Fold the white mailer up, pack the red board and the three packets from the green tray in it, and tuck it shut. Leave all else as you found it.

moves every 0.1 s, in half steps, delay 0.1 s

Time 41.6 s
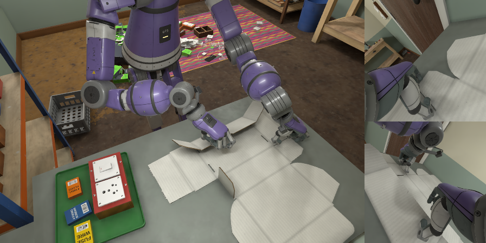C547 R524661370512599491582485444029t515517607i516578607m506544574r490540566e424627400 L587669378492600499401492489033t516483607i515415609m506456574r490459566e549617449

Rt503498501 L489466489500510515500i502513497
L485466489498514518500i502515497
L482466486498518522500i503516496
L476468484499522524500i503517496
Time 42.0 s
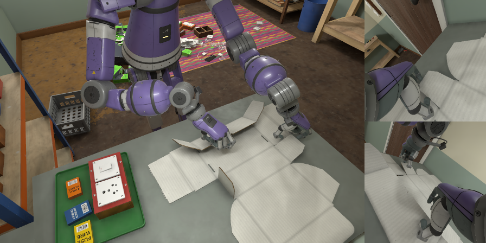C547 R524661370512599491582485445030t516516607i516578607m506544574r490540566e424627400 L587662378483599499402483493033t516483607i515416609m506456574r490459566e550616449

L482468486501522523500i500501499
L482470488501524525500i499494502
Rt501499500 L480474487502526521500i499492502
Rt501499500 L477478485501528514500i499495501
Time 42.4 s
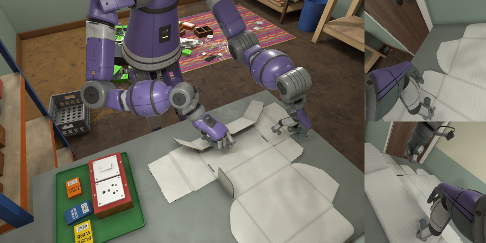C547 R524661370512599491582485444030t517516607i516578607m506544574r490540566e424627400 L580655374464593504407464511027t516483607i517426607m506456574r490459566e553611447

L474488484501528504500
Rt501499500 L473492485499532496500
L468498491496532489500
L467504498493530483500
